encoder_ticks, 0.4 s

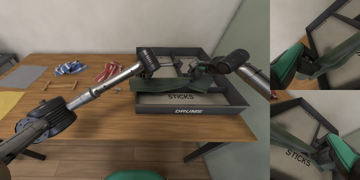R joints 32 58 -25 115 42 -71 36, 529 -285 161, 9 0 -100, 100 0 9, 3, tips 16 36 123, 21 54 125, 4 55 124, -12 57 121, -27 55 109. L joints 59 9 -61 96 15 -93 61, 530 -61 163, 9 0 -100, -100 0 -9, 10, tips 16 -28 125, 21 -53 126, 4 -54 126, -12 -52 121, -28 -50 110. Torso joints 282. Base. Head 0 43. Camera 120 -2 535, 67 0 -74, 0 -100 0
2410,2711,1761,3355,2522,1237,2459,3,16,36,123,21,54,125,4,55,124,-12,57,121,-27,55,109,2720,2150,1355,3136,2218,985,2743,10,16,-28,125,21,-53,126,4,-54,126,-12,-52,121,-28,-50,110,282,0,0,2048,2047,2536

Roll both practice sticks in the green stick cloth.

2412,2709,1759,3357,2520,1233,2462,0,16,43,121,21,49,123,4,54,124,-12,56,121,-27,54,109,2719,2153,1356,3139,2218,984,2743,0,16,-40,122,21,-48,124,4,-51,124,-12,-50,121,-28,-49,110,282,0,-60,2050,2047,2536
